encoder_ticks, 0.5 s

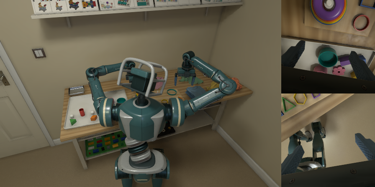R joints 0 122 38 114 -43 105 -138, 285 -304 289, 0 0 -100, 0 -100 0, 110. L joints 117 26 -101 94 -66 90 -15, 452 86 157, 0 0 -100, -98 -17 0, 95. Torso joints 254. Base. Camera -686 -4 909, 81 1 -59, 1 -100 -1
2050,3434,2485,3350,1553,3246,483,110,3379,2349,898,3112,1297,3073,1875,95,254,0,0,2048

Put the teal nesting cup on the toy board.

2050,3433,2484,3352,1552,3245,484,110,3426,2475,855,3227,1304,3061,2074,94,256,0,0,2048
